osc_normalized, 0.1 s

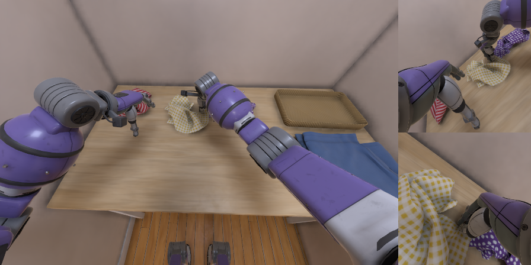R 643 -15 820, -10 1 -99, 99 -5 -10, 0, tips 16 42 123, 24 53 125, 7 53 123, -10 43 56. L 469 186 962, 13 -4 -99, -96 26 -14, 96, tips 15 12 123, 24 -106 124, 6 -106 125, -10 -41 66. Base. Head 0 54. Camera 153 0 1319, 58 0 -81, 0 -100 0

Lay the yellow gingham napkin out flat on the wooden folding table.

[0.000, 0.000, 0.000, 0.000, 0.000, 0.000, 1.00, 0.000, 0.000, 0.000, 0.000, 0.000, 0.000, 0.000, 0.000, 0.000, 0.000, 0.000, 0.000, 0.000, 0.000, 0.000, 0.000, 0.000, 0.000, -1.00, 0.000, 0.000, 0.000, 0.000, 0.000, 0.000, 0.000, 0.000, 0.000, 0.000, 0.000, 0.000, 0.000, 0.000, 0.000, 0.000, 0.000]
